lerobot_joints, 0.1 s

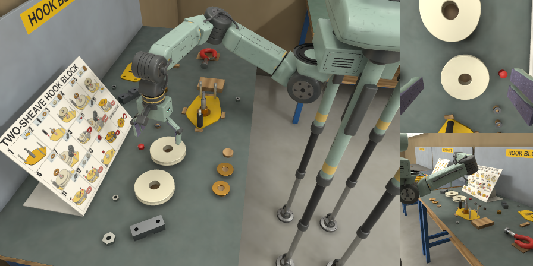R joints 19 112 -85 94 -68 93 -2, 669 267 958, 0 0 -100, 98 -19 0, 120. Torso joints 618. Base. Camera 422 901 1603, 13 -72 -68, -98 -18 0
{"j1.pos": 19.0, "j2.pos": 111.7, "j3.pos": -85.3, "j4.pos": 94.0, "j5.pos": -68.1, "j6.pos": 92.7, "j7.pos": -2.4, "grip.pos": 100, "t1.pos": 617.8, "forward.pos": 0.0, "left.pos": 0.0, "turn_left.pos": 0.0}

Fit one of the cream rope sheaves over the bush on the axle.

{"j1.pos": 19.1, "j2.pos": 111.3, "j3.pos": -85.6, "j4.pos": 94.4, "j5.pos": -68.4, "j6.pos": 92.3, "j7.pos": -2.2, "grip.pos": 100, "t1.pos": 617.7, "forward.pos": 0.0, "left.pos": 0.0, "turn_left.pos": 0.0}
